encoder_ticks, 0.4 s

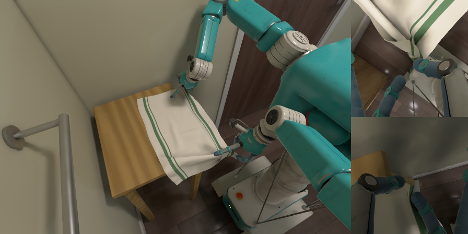R joints 107 99 -127 134 61 -86 -58, 322 -527 813, 4 -60 -80, -43 71 -55, 16, tips 0 -17 122, 86 0 117, 0 12 120, -86 0 116. L joints 111 11 -88 108 -103 67 24, 311 -118 816, 25 -21 -95, -21 -97 16, 18, tips 0 16 123, 91 0 113, 0 -16 122, -87 0 115. Torso joints 315. Camera 613 60 1383, -24 -58 -78, -91 42 -3
3266,3179,606,3569,2737,1066,1383,16,0,-17,122,86,0,117,0,12,120,-86,0,116,3305,2172,1042,3273,876,2805,2316,18,0,16,123,91,0,113,0,-16,122,-87,0,115,315

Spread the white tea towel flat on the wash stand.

3274,3166,612,3570,2764,1025,1383,43,0,-28,123,97,0,108,0,29,124,-96,0,109,3315,2175,1053,3283,885,2814,2323,43,0,29,123,96,0,109,0,-28,123,-96,0,108,315
